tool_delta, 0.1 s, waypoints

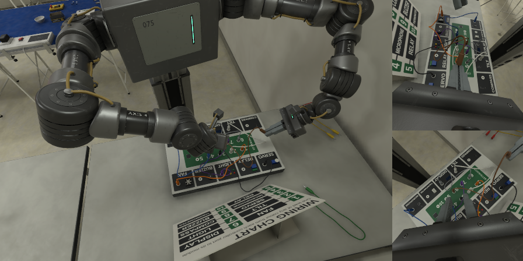R 34 631 399, 26 81 52, 93 -8 -35, 27. L 234 662 438, -76 65 -5, -6 1 100, 2. Base. Camera 831, -5 82 57, 100 6 0

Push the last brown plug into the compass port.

R517544483484522494500 L500499500500500500498 B500500501
